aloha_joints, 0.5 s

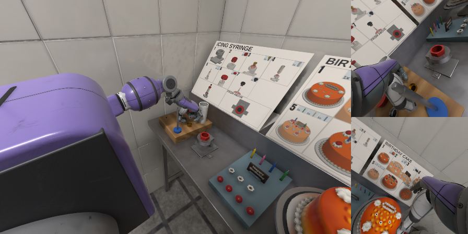R joints 139 33 -61 108 -100 112 -111, 477 -85 386, 0 0 -100, 100 0 0, 96, tips 15 -12 123, 21 106 124, 4 106 125, -13 107 122. L joints 36 71 3 86 90 -65 -33, 486 480 56, 0 0 -100, -91 42 0, 22, tips 16 -21 107, 17 -73 107, 6 -44 75, -10 -40 67. Torso joints 363. Base. Head 58 35. Camera 152 75 459, 43 69 -58, 85 -53 0
[0.620, 1.241, 0.060, 1.509, 1.569, -1.128, -0.573, 0.23, 0.016, -0.021, 0.107, 0.017, -0.073, 0.107, 0.006, -0.044, 0.075, -0.010, -0.040, 0.067, 2.433, 0.577, -1.070, 1.883, -1.748, 1.948, -1.939, 1.00, 0.015, -0.012, 0.123, 0.021, 0.106, 0.124, 0.004, 0.106, 0.125, -0.013, 0.107, 0.122, 0.363, 0.000, 0.000, 0.000, 1.013, 0.618]

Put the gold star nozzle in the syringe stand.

[0.611, 1.205, 0.040, 1.486, 1.547, -1.096, -0.603, 0.23, 0.016, -0.021, 0.107, 0.016, -0.073, 0.107, 0.007, -0.044, 0.074, -0.010, -0.040, 0.067, 2.433, 0.577, -1.070, 1.883, -1.749, 1.948, -1.939, 1.00, 0.015, -0.012, 0.123, 0.021, 0.106, 0.124, 0.004, 0.106, 0.125, -0.013, 0.107, 0.122, 0.363, 0.000, 0.000, 0.000, 1.012, 0.618]
